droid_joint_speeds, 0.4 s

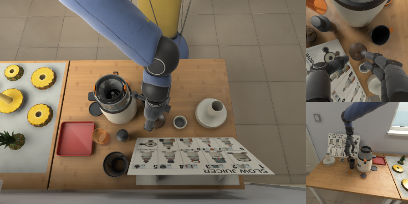R joints 115 13 -126 90 -60 24 11, 831 -16 130, 0 0 -100, -91 42 0, 44, tips 0 -34 177, 15 33 178, -15 33 178. Torso joints 604. Base. Camera 1046 -14 855, -35 -2 -94, -1 100 -2

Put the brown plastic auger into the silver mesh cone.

[-0.09, -0.01, -0.01, -0.01, 0.03, -0.08, 0.00, 0.71, 0.000, 0.000, 0.000, 0.000, 0.000, 0.000, 0.000, 0.000, 0.000, 0.001, 0.000, 0.000, 0.000]
